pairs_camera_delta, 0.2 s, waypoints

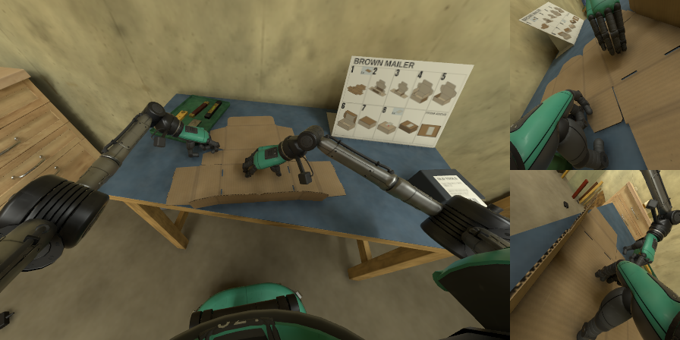R 27 16 590, -5 45 89, -100 -3 -4, 96, tips 11 -11 123, 19 101 126, 4 100 125, -12 103 122, -28 101 104. L -192 -58 664, 6 61 79, -97 23 -10, 28, tips 16 -17 107, 16 -77 108, 7 -43 74, -10 -40 66, -21 -39 60. Base. Head -9 43. Camera 1279, 2 -64 -77

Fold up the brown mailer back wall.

R: position x=+3 y=+13 z=+18 rotation rx=-1.3 ry=+1.1 rz=-0.9 grip=-15 thumb thumb_x=+4 thumb_y=+7 thumb_z=+2 index index_x=+2 index_y=-1 index_z=+0 middle middle_x=+0 middle_y=+1 middle_z=+1 ring ring_x=+0 ring_y=+0 ring_z=+0 little little_x=+0 little_y=+1 little_z=-1 | L: position x=+9 y=+1 z=+6 rotation rx=-0.3 ry=+0.0 rz=+0.0 grip=+1 thumb thumb_x=+0 thumb_y=+0 thumb_z=+1 index index_x=+0 index_y=+0 index_z=+0 middle middle_x=+0 middle_y=+0 middle_z=+0 ring ring_x=+0 ring_y=+0 ring_z=-1 little little_x=+0 little_y=+0 little_z=+0 | base forward=+0 left=+0 turn_left=+0.0
